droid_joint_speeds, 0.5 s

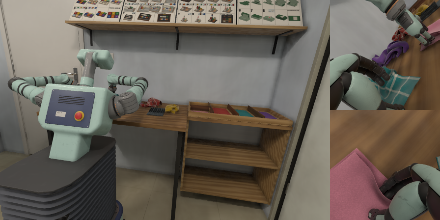R joints 127 31 -80 78 139 -108 19, 548 26 827, 0 -59 -81, -1 81 -59, 27, tips 13 20 104, 18 59 105, 3 59 105. L joints 52 102 -20 107 156 -49 -37, 574 273 882, 22 -36 -91, -48 77 -42, 44, tips 13 -11 104, 18 -67 105, 4 -67 105. Torso joints 54. Base. Camera -641 -545 1158, 95 13 -27, 15 -99 6

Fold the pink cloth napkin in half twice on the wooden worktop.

[-0.15, 0.16, 0.16, 0.20, -0.17, 0.25, -0.07, 0.72, 0.000, 0.003, 0.000, 0.000, -0.003, 0.001, 0.000, -0.005, 0.001, 0.00, 0.00, 0.00, 0.00, 0.00, 0.00, 0.00, 0.46, 0.000, 0.000, 0.000, 0.000, 0.000, 0.000, 0.000, 0.000, 0.000, 0.000, 0.000, 0.000, 0.000]
